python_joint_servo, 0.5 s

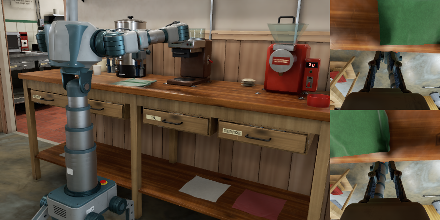R joints 103 34 -96 116 -83 86 -98, 412 -88 986, 1 0 -100, 0 -100 0, 22. L joints 103 40 -96 118 97 -87 78, 412 126 988, 0 0 -100, 0 -100 0, 22. Torso joints 345. Base. Camera -1061 -1145 1226, 83 49 -25, 51 -86 1
right.servo_j([1.800, 0.588, -1.677, 2.021, -1.448, 1.497, -1.718])
right.gripper.move(0.022)
left.servo_j([1.803, 0.693, -1.675, 2.059, 1.696, -1.516, 1.357])
left.gripper.move(0.022)
torso.move(0.345)
base.move(0.000, 0.000, 0.000)

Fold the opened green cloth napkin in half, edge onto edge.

right.servo_j([1.698, 0.552, -1.741, 1.932, -1.553, 1.427, -1.837])
left.servo_j([1.695, 0.672, -1.739, 2.029, 1.575, -1.440, 1.426])
torso.move(0.349)
